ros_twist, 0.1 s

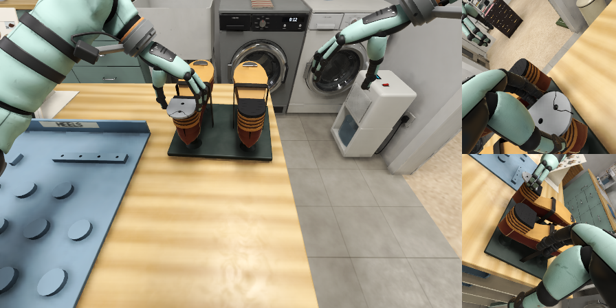R 606 -202 216, 0 1 -100, 37 93 1, 71, tips 13 -3 104, 17 80 105, 4 81 105. L 606 99 161, 0 0 -100, 6 100 0, 57, tips 12 -4 105, 18 -74 106, 4 -73 105. Base. Head 0 29. Camera 257 -1 398, 67 0 -74, 0 -100 0

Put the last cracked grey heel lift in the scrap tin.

right_twist: {linear: {x: 0.000, y: 0.000, z: 0.000}, angular: {x: 0.00, y: 0.00, z: 0.00}}
right_gripper: {position: 0.071}
right_thumb: {thumb_x: 0.000, thumb_y: 0.000, thumb_z: 0.000}
right_index: {index_x: 0.000, index_y: 0.000, index_z: 0.000}
right_middle: {middle_x: 0.000, middle_y: 0.000, middle_z: 0.000}
left_twist: {linear: {x: -0.007, y: 0.023, z: 0.055}, angular: {x: 0.00, y: 0.01, z: 0.13}}
left_gripper: {position: 0.053}
left_thumb: {thumb_x: 0.000, thumb_y: 0.000, thumb_z: 0.000}
left_index: {index_x: 0.000, index_y: 0.000, index_z: 0.000}
left_middle: {middle_x: 0.000, middle_y: 0.000, middle_z: 0.000}
cmd_vel: {linear: {x: 0.000, y: 0.000}, angular: {z: 0.00}}
head: {pan: 0.00, tilt: 0.00}
